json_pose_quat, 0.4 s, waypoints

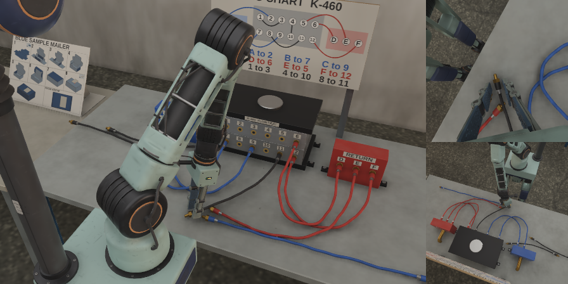R 341 12 884, -14 13 -98, 72 70 -1, 31. Base. Camera -427 -351 1782, 74 29 -61, 37 -93 0
{"arm": {"position": [0.341, 0.012, 0.884], "rotation": [0.090, -0.388, -0.916, -0.034], "gripper": 0.031}, "base": [0.000, 0.000, 0.000]}

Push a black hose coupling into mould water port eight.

{"arm": {"position": [0.347, 0.008, 0.872], "rotation": [0.087, -0.389, -0.917, -0.034]}}
